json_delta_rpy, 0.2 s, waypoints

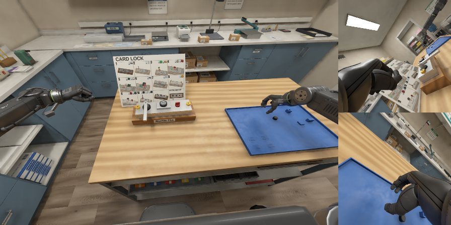R 523 -564 94, -1 0 -100, 98 -18 -1, 34, tips 13 16 105, 20 62 105, 5 62 105, -9 34 56, -18 33 50. L 597 319 171, 29 -62 -73, -24 69 -68, 0, tips 29 -54 85, 17 -35 54, 4 -34 54, -8 -32 49, -19 -32 46. Base. Head -5 48. Camera 132 -7 552, 66 -6 -74, -9 -100 0

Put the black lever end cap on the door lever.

{"right": {"position": {"x": -3.4, "y": -42.0, "z": -10.5}, "rotation": {"roll": -0.5, "pitch": -0.5, "yaw": -6.2}, "thumb": {"thumb_x": 0.2, "thumb_y": 0.3, "thumb_z": 0.0}, "index": {"index_x": 0.0, "index_y": 0.1, "index_z": 0.0}, "middle": {"middle_x": 0.0, "middle_y": -0.2, "middle_z": 0.4}, "ring": {"ring_x": -0.1, "ring_y": -0.2, "ring_z": -0.8}, "little": {"little_x": 0.2, "little_y": 0.0, "little_z": 0.1}}, "left": {"position": {"x": -0.1, "y": 0.2, "z": -0.1}, "thumb": {"thumb_x": -0.4, "thumb_y": -0.7, "thumb_z": -0.1}, "index": {"index_x": 0.0, "index_y": 0.0, "index_z": -0.1}, "middle": {"middle_x": 0.0, "middle_y": 0.0, "middle_z": -0.1}, "ring": {"ring_x": -0.2, "ring_y": -0.2, "ring_z": 0.5}, "little": {"little_x": 0.4, "little_y": 0.5, "little_z": -0.1}}, "base": {"forward": 0.1, "left": 0.1, "turn_left": 0.0}}
